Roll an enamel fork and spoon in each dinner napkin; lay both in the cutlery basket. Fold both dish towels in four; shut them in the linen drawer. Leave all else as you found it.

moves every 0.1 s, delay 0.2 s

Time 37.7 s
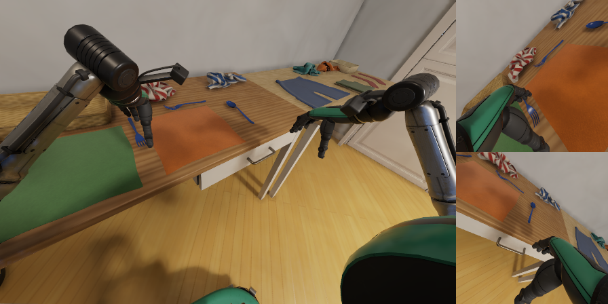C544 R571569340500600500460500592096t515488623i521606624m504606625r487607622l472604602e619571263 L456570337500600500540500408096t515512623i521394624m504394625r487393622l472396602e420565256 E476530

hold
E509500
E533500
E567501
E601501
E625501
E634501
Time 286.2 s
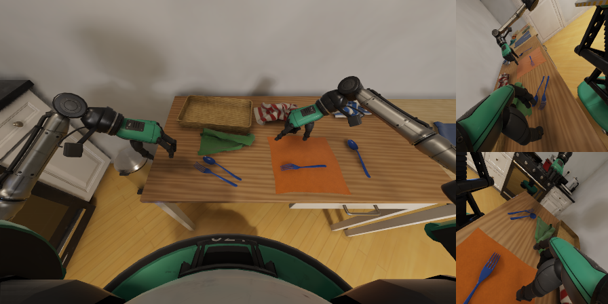C555 R565614348500600500400500499063t515493624i516605624m506538576r490540566l478539559e615563273 L450601319507600501402507482047t515484624i524422626m506422625r490460566l479460559e394581244 E500552

Rm500502499
hold
B500496500
B500488500
B500478500
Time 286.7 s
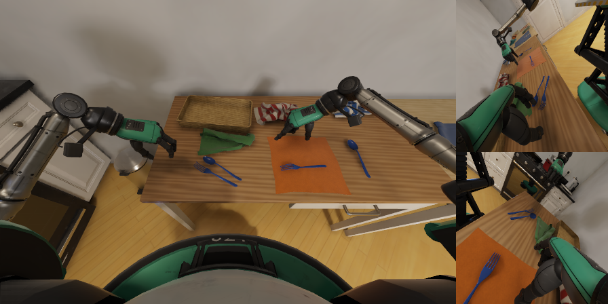C555 R565614348500600500400500499072t515488623i515605624m506544574r490540566l478539559e615563273 L450601319507600501402507482047t515484624i524422626m506422625r490460566l479460559e394581244 E500552

B500470500
B501462500
B501455500
B500450500
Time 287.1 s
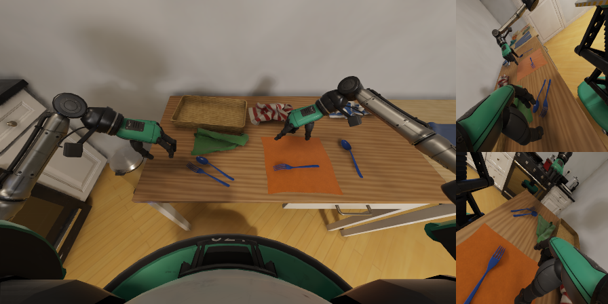C555 R565614348501600500400501499072t515488623i515605624m506544574r490540566l478539559e613563273 L450601319507600501402507482047t515484624i524422626m506422625r490460566l479460559e393581244 E500552

B500445500
B501441500
B501439500
B500439500
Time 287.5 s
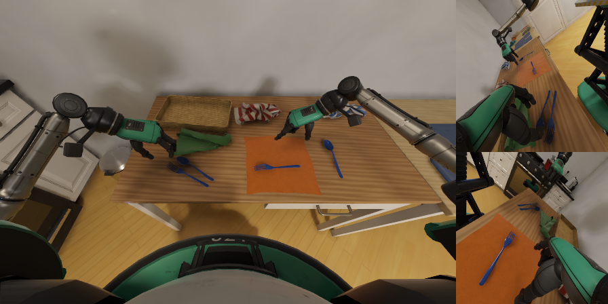C555 R565613348501600500400501499072t515488623i515605624m506544574r490540566l478539559e612563273 L450601319507600501402507482047t515484624i524422626m506422625r490460566l479460559e392581244 E500552

B500439500
B500442500
B500446500
B501450500
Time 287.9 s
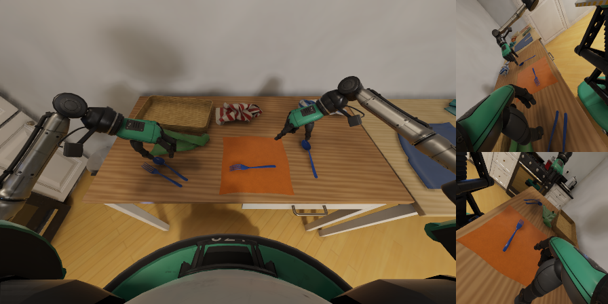C555 R564614348500600500400500499072t515488623i515605624m506544574r490540566l478539559e612563273 L450601319507600501402507482047t515484624i524422626m506422625r490460566l479460559e391581244 E500552

B501456500
B500464500
B500472499
B500480500
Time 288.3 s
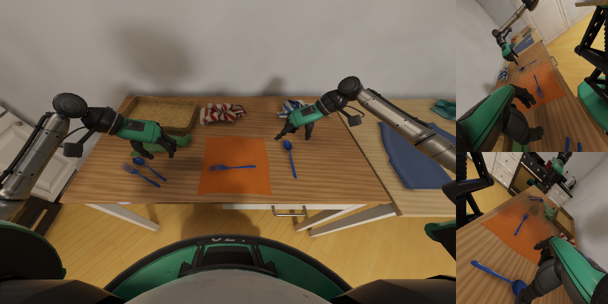C555 R564614348500600500400500499072t515488623i515605624m506544574r490540566l478539559e612563273 L450601319506600501402506482047t515484624i524422626m506422625r490460566l479460559e392581244 E500552

B500490500
hold
hold
hold
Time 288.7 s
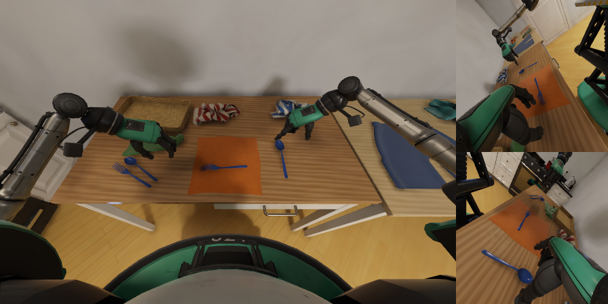C555 R564614348500600500400500499072t515488623i515605624m506544574r490540566l478539559e614563273 L450601319506600501402506482047t515484624i524422626m506422625r490460566l479460559e393581244 E500552

hold
hold
R500506500t500503501i500497501
R498512499t500509502i500492502
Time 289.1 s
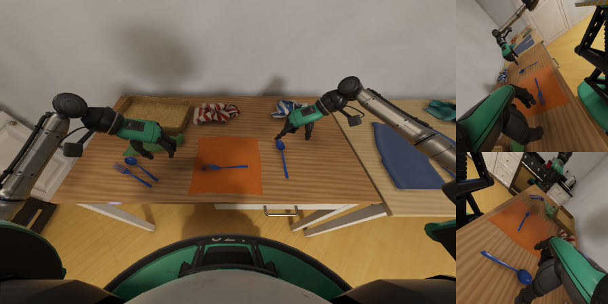C555 R565614348500600500400500499072t515488623i515605624m506544574r490540566l478539559e615563273 L450601319507600501402507482047t515484624i524422626m506422625r490460566l479460559e394581244 E500552

R496517499t500511501i500489501
R497517499t500511501i500488500
R498516499t500509498i500489494
R498515500t500509493i500488487
